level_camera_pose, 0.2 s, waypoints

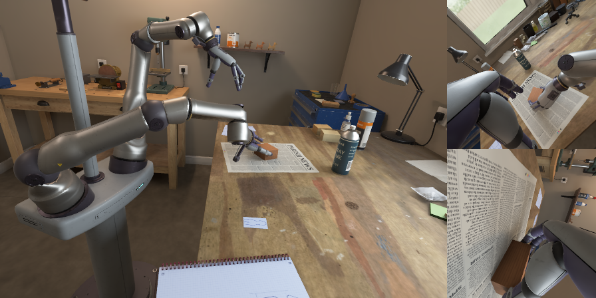R 197 431 964, 82 49 30, -38 8 92, 82, tips 16 -2 137, 27 96 138, 6 96 138, -16 94 134. L 13 176 1005, 0 100 0, -98 0 19, 106, tips 17 12 136, 28 -115 137, 5 -116 138, -18 -116 134. Camera 1365, 3 41 91, 100 -6 0
R549608491582549530462508592082t500500500i500500500m500500500r500500500 L503544501500600500402500519106t500500500i500500500m500500500r500500500

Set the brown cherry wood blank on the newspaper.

R549608491582549529462509592077t500501500m500499500
